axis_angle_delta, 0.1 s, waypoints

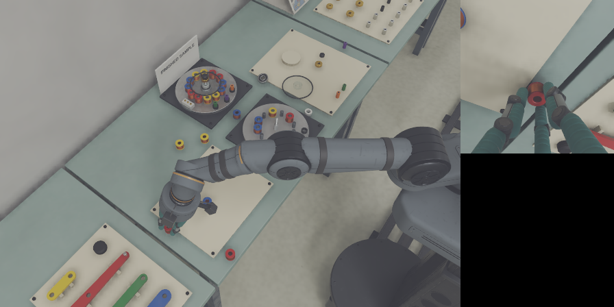R 638 483 891, 23 19 -96, -95 27 -17, 27. Base. Camera 177 755 2035, 35 -42 -84, -79 -61 -2

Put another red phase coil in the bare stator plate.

position: -1.2 -3.4 2.0; rotation: -0.70 0.69 -0.19 0.1; gripper: 1.8
base: 0.0 -0.1 0.0
